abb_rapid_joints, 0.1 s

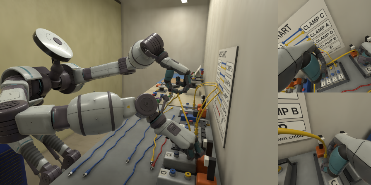R joints 121 44 -81 76 57 -57 84, 1031 -287 67, 29 40 -87, 81 -58 1, 0, tips 25 43 133, 27 71 136, 9 55 78. L joints 139 6 -80 61 60 -85 58, 961 -117 259, 8 2 -100, -99 -7 -8, 0, tips 25 -48 134, 28 -66 137, 9 -56 79. Torso joints 281. Base. Camera 1027 -892 433, -30 93 -22, 95 32 1
T_ROB_R: MoveAbsJ [121.3,44.3,-80.5,75.8,56.8,-57.1,84.0], vmax, fine, tool0;
T_ROB_R: g_MoveTo 0.0;
T_ROB_R: Set_thumb [24.7,43.2,133.1];
T_ROB_R: Set_index [27.1,71.1,136.2];
T_ROB_R: Set_middle [9.0,55.4,78.3];
T_ROB_L: MoveAbsJ [138.6,6.2,-79.8,61.5,59.5,-84.5,57.5], vmax, fine, tool0;
T_ROB_L: g_MoveTo 0.0;
T_ROB_L: Set_thumb [24.6,-47.7,134.2];
T_ROB_L: Set_index [27.9,-66.2,136.8];
T_ROB_L: Set_middle [8.8,-56.1,78.7];
Set_torso [280.8];
Set_base [0.0,0.0,0.0];

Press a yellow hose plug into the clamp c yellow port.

T_ROB_R: MoveAbsJ [121.4,44.2,-80.4,75.8,56.9,-57.2,83.9], vmax, fine, tool0;
T_ROB_R: Set_thumb [26.0,55.4,126.9];
T_ROB_R: Set_index [29.8,55.5,127.0];
T_ROB_R: Set_middle [9.0,55.4,78.2];
T_ROB_L: MoveAbsJ [138.6,6.3,-79.8,61.6,59.5,-84.5,57.5], vmax, fine, tool0;
T_ROB_L: Set_thumb [25.3,-56.0,129.9];
T_ROB_L: Set_index [29.4,-57.3,131.4];
T_ROB_L: Set_middle [8.8,-55.3,79.3];
Set_base [0.0,0.1,0.0];
